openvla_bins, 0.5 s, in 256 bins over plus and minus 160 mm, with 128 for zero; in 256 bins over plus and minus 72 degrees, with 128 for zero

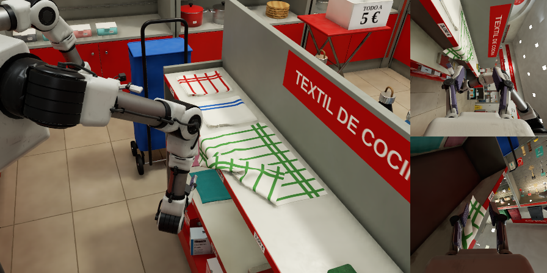R -62 133 1298, 18 -53 83, -83 -54 -17, 44. L -230 -134 1327, 93 27 -23, 4 -72 -70, 60. Camera 1686, 3 -81 -59

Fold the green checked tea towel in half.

137 130 146 135 140 117 124 128 128 128 128 128 128 159
